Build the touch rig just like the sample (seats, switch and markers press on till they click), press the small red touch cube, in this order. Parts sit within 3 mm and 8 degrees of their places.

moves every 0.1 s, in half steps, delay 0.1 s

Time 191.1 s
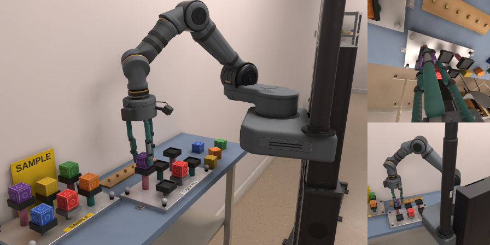C517 R472605499507600501451503587046e507496524

R502508501498500511500
R502508501498500506500
hold
R500502500499500502500
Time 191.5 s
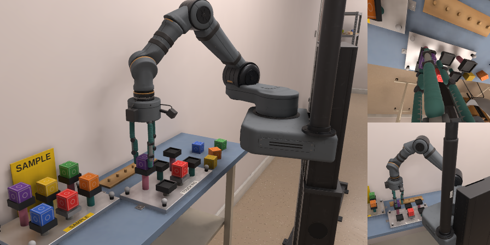C517 R472606499501600499451501587046e510495525

hold
hold
R500502500500502500511
hold
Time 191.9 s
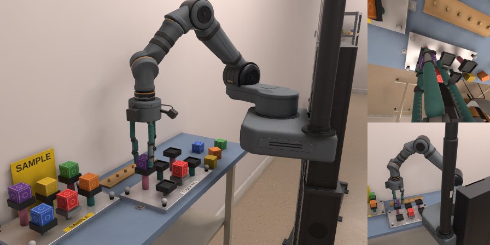C517 R472606499500600499451501587046e510495525

hold
hold
hold
hold
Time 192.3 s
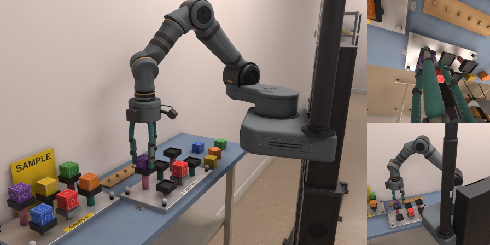C517 R472607499500600499452501588057e510495525

R500480500e512496508
R503458503500500500503
R515438513
R529434528501498498500
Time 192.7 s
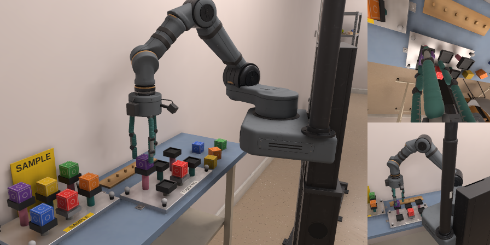C517 R474596501500600499452501588060e515491528

R551454548
R571482562501496498500
R580496570
R580500570501496498500
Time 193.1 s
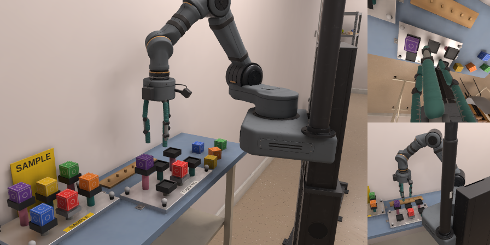C517 R489592515499600499450500586060e528484538

R580502570
R580504570500496497500
R580508570
R578512569500496497500
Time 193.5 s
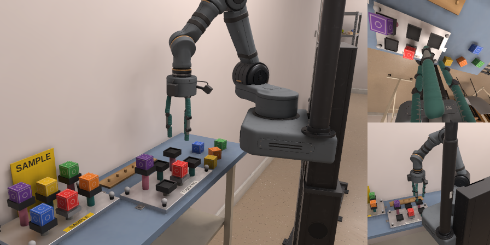C517 R504593529499600499448501585060e543479548

R577518567501496498500
R575526566
R572538563501498498500e542508516
R566552558501496498500e529520507
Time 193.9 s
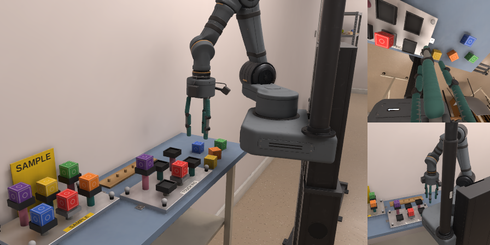C517 R519599543499600499446500584060e555478555

R558570549501496498500e503532500
R541578536e476540500
R518566519
R506548505
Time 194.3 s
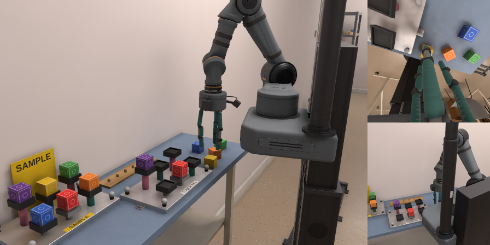C517 R529614551500600500444500583061e551486554

R503526500
R502510501500500500500
hold
hold
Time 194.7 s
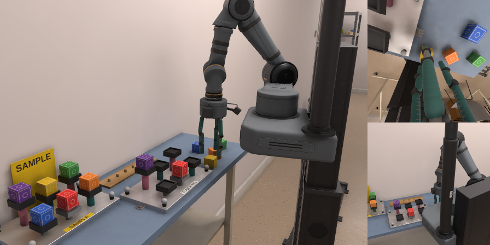C517 R529618551500600500444500583060e548488554

hold
hold
R498512499
R498524499
R498536499
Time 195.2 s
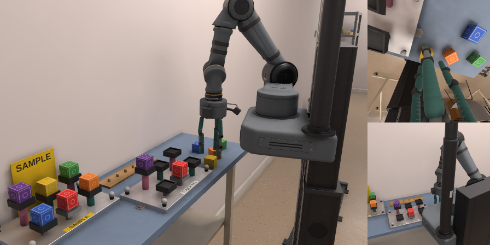C517 R529620551500600500444500583060e545490554

R500542500499500502493
R500534500
R500522500
R500510500500498500500
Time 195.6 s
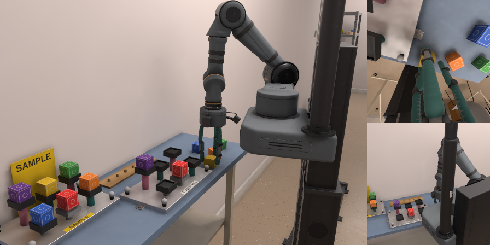C517 R529627551500600500444500583053e540496553

hold
R500500500500500500500
R500500500500500500491
hold
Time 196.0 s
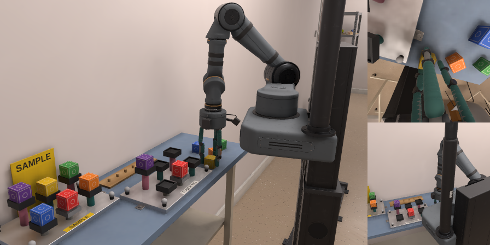C517 R529628551500600500444500583052e540496553

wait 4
R500500500500500500496
hold
hold
hold
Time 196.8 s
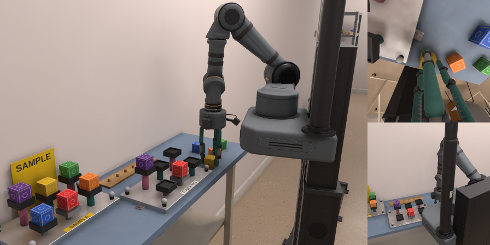C517 R529628551500600500444500583047e540496553

hold
R500480500e520486502
R497456497500502500500
R485432490501504498500
R472420481
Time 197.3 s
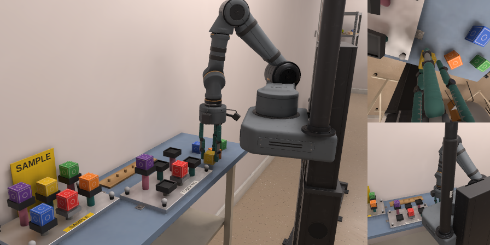C517 R527619550500600500445500583047e546490553

R453424469501502496500
R438434456501504496500
R427450447501504496500
R420464443501504496500
